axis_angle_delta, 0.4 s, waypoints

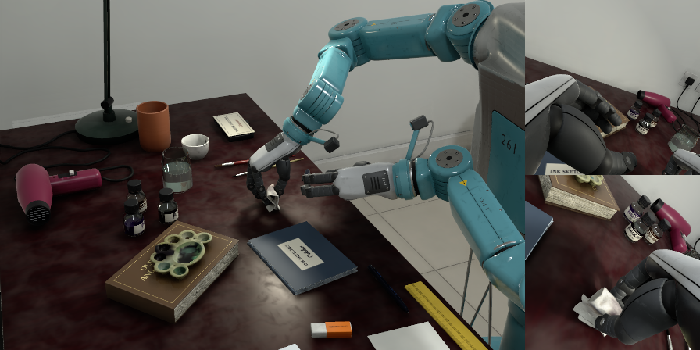R 511 -301 15, 0 0 -100, 98 -19 0, 1, tips 15 36 124, 21 51 125, 4 52 125. L 484 -132 146, 27 -88 -40, -96 -26 -7, 36, tips 15 -21 124, 21 -72 125, 4 -73 125. Camera 924 713 698, -32 -81 -50, -93 37 0

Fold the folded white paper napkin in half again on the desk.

right position: 0.2 -0.2 1.9; rotation: 0.85 -0.06 0.53 5.0; gripper: 0.1; thumb: 0.0 0.4 -0.1; index: 0.0 -0.2 0.0; middle: 0.0 -0.1 0.0
left position: 0.2 -1.0 -0.4; rotation: -0.27 -0.73 0.63 0.7; gripper: 3.7; thumb: 0.0 0.1 0.0; index: 0.0 -0.1 0.0; middle: 0.0 0.0 0.0
